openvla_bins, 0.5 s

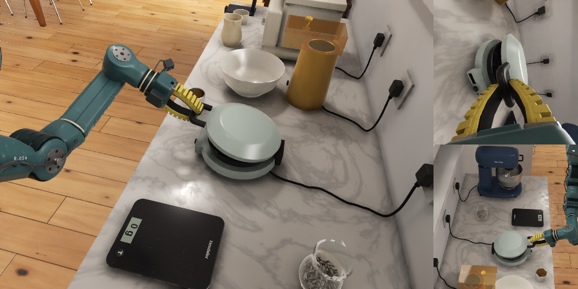R -52 -82 789, 82 52 23, 52 -52 -68, 12. Base. Camera 622, 6 -71 -70

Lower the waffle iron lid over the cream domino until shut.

124 138 140 126 132 124 26 128 128 128
